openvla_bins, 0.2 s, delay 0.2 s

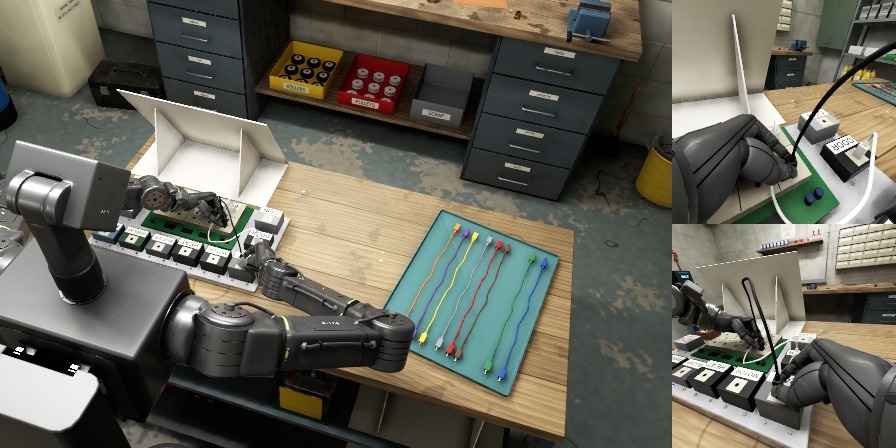R -224 88 1435, -71 26 66, 28 -75 60, 0, tips 13 32 104, 13 50 106, 6 38 53, -8 36 47, -18 35 43. L -296 -10 1556, 58 74 34, -42 63 -65, 1, tips 11 -28 106, 13 -47 106, 6 -38 53, -9 -37 47, -19 -35 42. Base. Camera 1214, 5 -67 -74

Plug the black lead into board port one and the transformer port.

128 129 129 128 128 128 0 128 128 128 128 128 128 128 128 128 128 128 128 128 128 128 128 128 128 128 128 128 0 128 128 128 128 128 128 128 128 128 128 128 128 128 128 128 128 128 128
